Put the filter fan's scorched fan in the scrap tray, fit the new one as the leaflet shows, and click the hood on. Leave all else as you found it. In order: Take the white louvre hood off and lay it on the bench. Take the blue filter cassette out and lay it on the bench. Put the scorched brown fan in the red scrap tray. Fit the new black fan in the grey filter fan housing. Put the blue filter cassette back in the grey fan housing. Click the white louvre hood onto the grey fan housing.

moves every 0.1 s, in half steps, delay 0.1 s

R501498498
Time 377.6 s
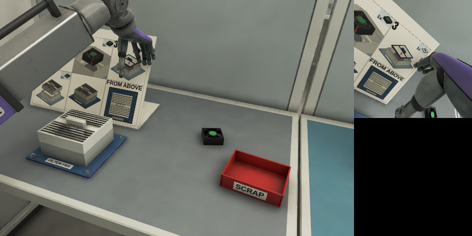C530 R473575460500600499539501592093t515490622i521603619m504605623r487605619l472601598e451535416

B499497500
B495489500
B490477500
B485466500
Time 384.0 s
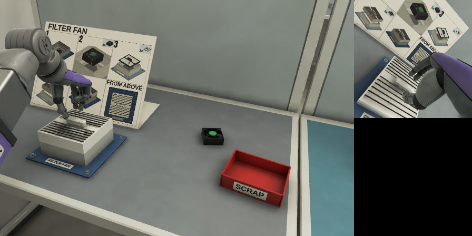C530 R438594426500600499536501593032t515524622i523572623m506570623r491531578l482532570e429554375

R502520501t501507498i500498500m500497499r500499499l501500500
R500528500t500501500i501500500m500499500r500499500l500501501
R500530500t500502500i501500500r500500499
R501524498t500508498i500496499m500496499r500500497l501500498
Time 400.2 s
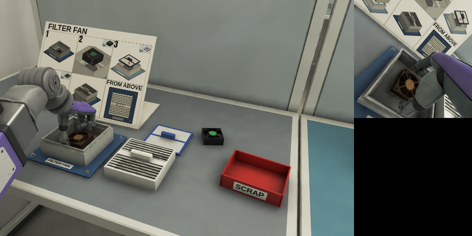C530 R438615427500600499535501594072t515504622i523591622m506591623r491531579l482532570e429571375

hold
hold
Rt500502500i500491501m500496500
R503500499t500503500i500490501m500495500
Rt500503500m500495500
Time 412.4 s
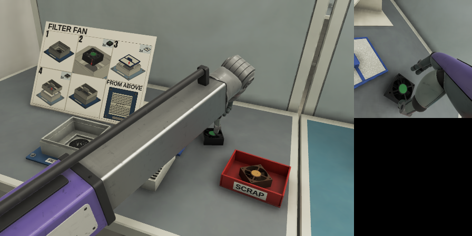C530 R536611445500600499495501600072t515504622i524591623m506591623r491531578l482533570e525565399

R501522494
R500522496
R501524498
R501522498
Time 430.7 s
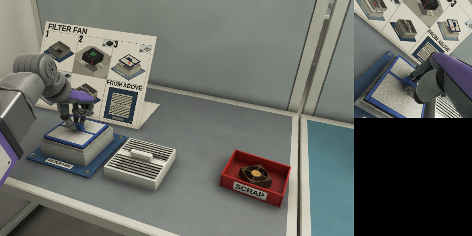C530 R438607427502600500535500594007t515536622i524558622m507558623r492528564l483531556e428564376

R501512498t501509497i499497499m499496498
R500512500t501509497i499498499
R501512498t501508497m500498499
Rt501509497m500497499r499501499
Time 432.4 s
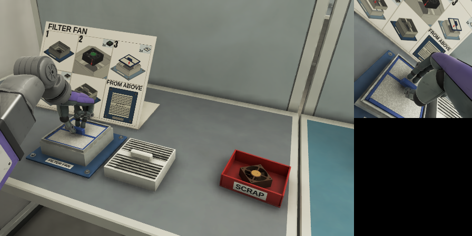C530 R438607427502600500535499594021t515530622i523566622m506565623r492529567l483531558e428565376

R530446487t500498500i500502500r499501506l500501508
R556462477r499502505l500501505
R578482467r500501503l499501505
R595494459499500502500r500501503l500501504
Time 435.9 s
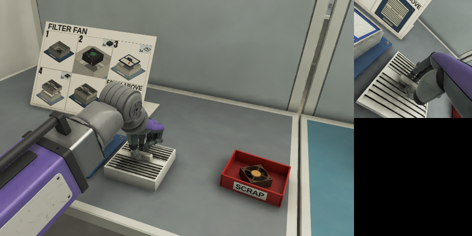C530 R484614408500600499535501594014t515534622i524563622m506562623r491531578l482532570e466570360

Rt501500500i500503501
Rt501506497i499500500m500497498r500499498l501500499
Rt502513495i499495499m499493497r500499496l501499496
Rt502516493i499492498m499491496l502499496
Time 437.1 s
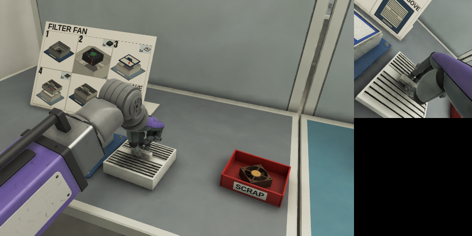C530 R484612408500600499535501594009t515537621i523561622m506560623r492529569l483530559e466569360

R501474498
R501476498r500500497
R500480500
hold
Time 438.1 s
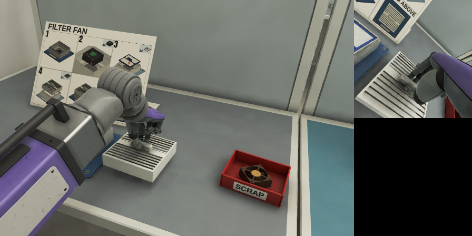C530 R484606409500600499535501594009t515537621i523561622m506560623r492529565l483530557e466564361

hold
hold
R501480498
R497460501
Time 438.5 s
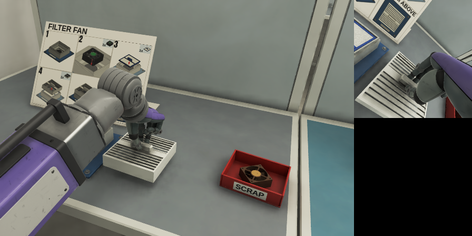C530 R484606408500600499535501594009t515537621i523561622m506560623r492529564l483530557e466564361

R484440506
R468434514
R442446523500498500500
R419466530
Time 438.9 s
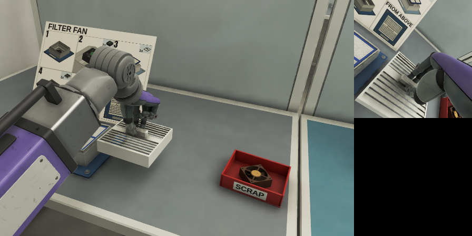C530 R480595411501600499535501594009t515537621i523561622m506560623r492529564l483530557e464556362

R402484534503498499500
R398494534503498499500
R397498536501496498500
R396498537501496498500
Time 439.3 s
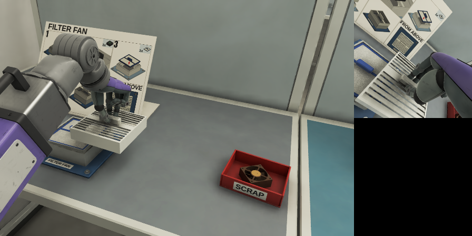C530 R461593418502600500534500594009t515537621i523561622m506560623r492529564l483530557e449553367

R404498534
R417500529503498499500
R438506523
R458514516
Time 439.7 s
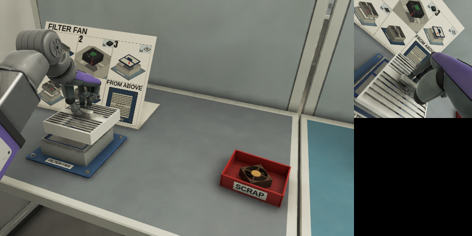C530 R441593425504600501532498595009t515537621i523561622m506560623r492529564l483530557e431553374

R478522510
R489524504
R498516499t500513495m500491496l501501500
R501506498
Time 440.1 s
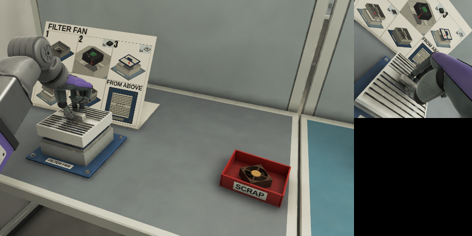C530 R438598427503600501532498595009t515537621i523561622m506560623r492529564l483530557e428556375

hold
hold
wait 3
R503496497
hold
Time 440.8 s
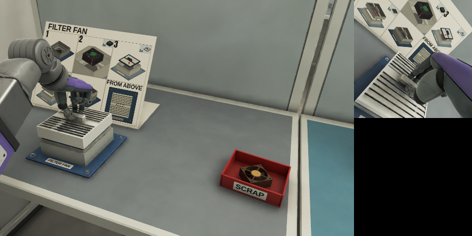C530 R438598427503600501532498595009t514536621i523561622m506560623r492529564l483531556e428557375

hold
hold
R501500498
R501504498500502500500
R501506498
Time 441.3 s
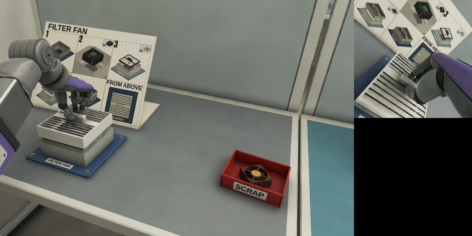C530 R438598427503600501532498595009t514536621i523561622m506560623r492529564l483531556e428557375

R501506498
R501506498
R501508498
R501510498
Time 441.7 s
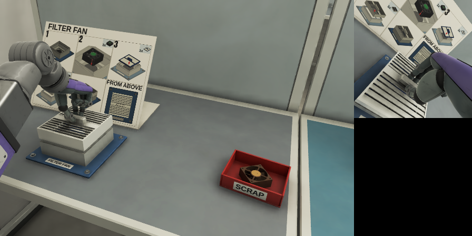C530 R438600427503600501533498594009t514536621i523561622m506560623r492529564l483531556e428559375

R501512498
R501514498
R501512498
hold
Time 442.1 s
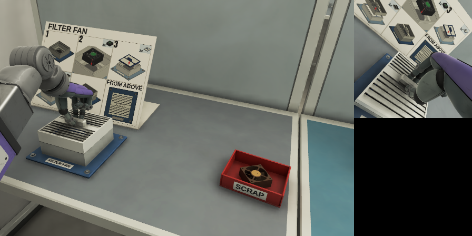C530 R438602427503600501533498594009t514536621i523561622m506560622r492529564l483531556e428561375

R501508498498500499500
R503504499
R503498499
R503494497
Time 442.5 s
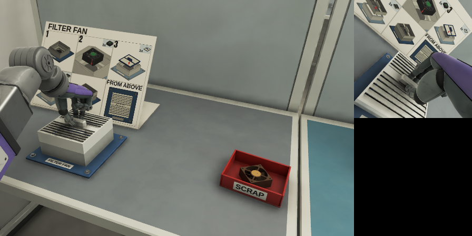C530 R438602427504600500533498594009t514536621i523561622m506560622r492529564l483531556e428561375

R503492499
hold
hold
R502494496
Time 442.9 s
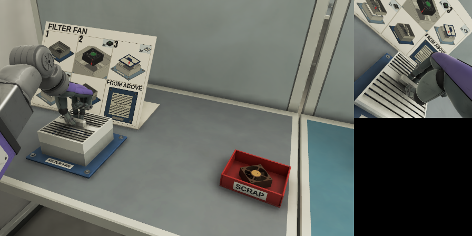C530 R438602427504600500533499594009t514536621i523561622m506560622r492529564l483531556e428560375

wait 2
R503496499t500507498i499496499m500495498r500500499
Rt500499500i500499500m500499500r500499500l500500501
Ri500501500m500501500r499500500l499500500
Ri500501500m500501500r499500500l500500499
R501496498t500500499i500502500m500501500r500501500l501500500
R501492498m500502500l501500500
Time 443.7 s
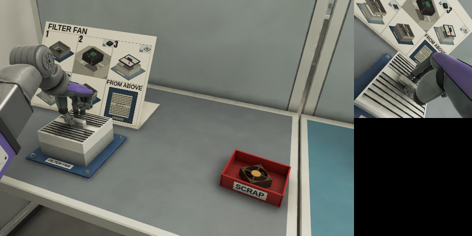C530 R438601427504600500533499594013t515534622i523562622m506561623r492529564l482531556e428560375

R500476496t500495500i500505500m500505500l501500501
R501454494t500489500i500510500m500509500r499501504l500500506
R499428488t500487501i501513501m500512500r499501506l500500510
R495408481t500487500i501514500m500512500r499501506l500500507
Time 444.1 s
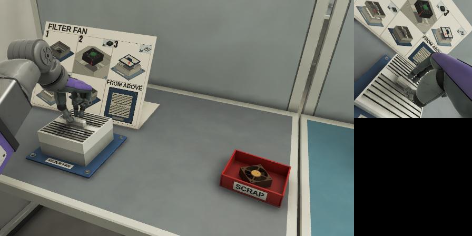C530 R438597427504600500533499594022t515529621i523567622m506566623r492530565l483531557e428556375

R488406462t500488500i501513500m500512500r500501508l500501508
R484416452t500488500i500513500m500511500l500501506
R485436454t500488500i500512499m500511500r500500505l500501506
R488456467t500489500i500511499m500511500l500501502
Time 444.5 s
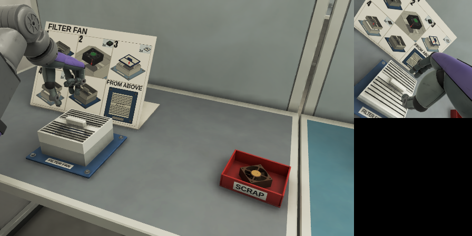C530 R436580420504600501533498594053t515514622i524584623m506581623r492531575l482531567e426542370

R495478482t501489500i500510498m500512500l500501502
Rt501491500i500508498m500510500
R502498496i500504499
Rt500497500i500501500r500501500l500500501
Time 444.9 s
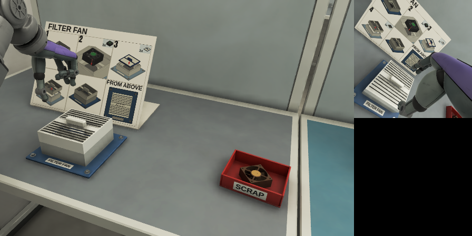C530 R434574416504600500533498594082t515500622i524598621m506596623r492531578l482532570e425538367

Ri500499500
hold
hold
hold
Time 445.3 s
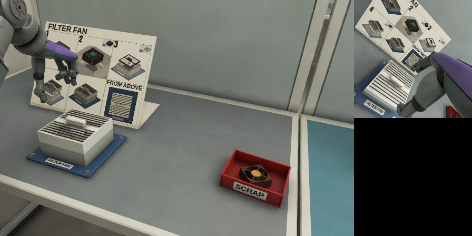C530 R434574416504600500533499594084t515498622i524597621m506598623r492532578l482532570e425538367

hold
hold
hold
hold
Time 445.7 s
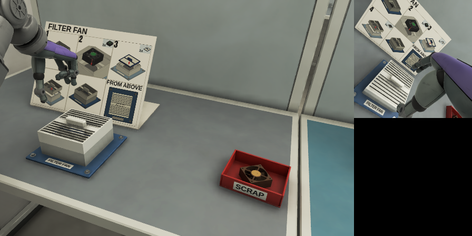C530 R434574416504600500533499594084t515498622i524597621m506598623r492532578l482532570e425538367

hold
hold
hold
hold
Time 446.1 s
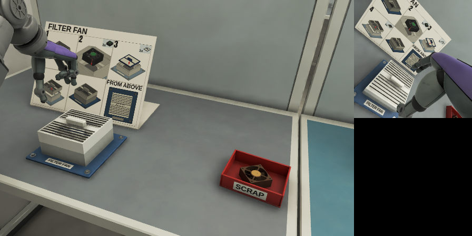C530 R434574416504600500533499594084t515498622i524597621m506598623r492532578l482532570e425538367

done
